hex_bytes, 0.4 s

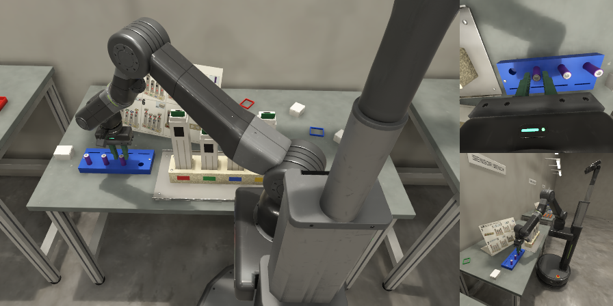R -369 853 809, 0 100 0, -100 0 1, 25. Base. Camera 926, 1 72 70, 100 -2 0

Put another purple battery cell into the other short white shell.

7FA7FF7C5800800800EBC800800800
